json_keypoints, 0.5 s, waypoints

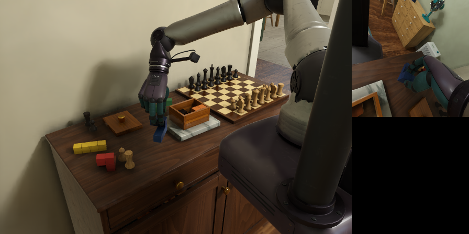R 466 154 97, 0 -1 -100, -76 65 -1, 19, tips 15 29 124, 24 62 125, 6 63 125, -10 43 56, -22 42 51. Base. Camera -211 449 537, 77 -39 -51, -46 -89 -1
{"arm": {"points": [465.4, 155.2, 217.5, 480.6, 141.7, 97.6, 451.2, 167.2, 97.4], "thumb": [15.0, 28.7, 124.2], "index": [23.6, 62.4, 125.3], "middle": [6.2, 63.0, 124.8], "ring": [-10.5, 42.6, 55.6], "little": [-21.9, 42.2, 50.9]}, "base": [0.0, 0.0, 0.000]}

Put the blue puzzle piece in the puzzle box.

{"arm": {"points": [468.6, 145.4, 250.6, 472.4, 132.7, 130.7, 464.8, 156.3, 130.5], "thumb": [15.9, 42.5, 120.1], "index": [22.5, 54.5, 123.0], "middle": [6.5, 57.1, 122.1], "ring": [-10.7, 42.9, 55.2], "little": [-21.4, 41.9, 51.4]}, "base": [-0.2, -0.1, 0.000]}
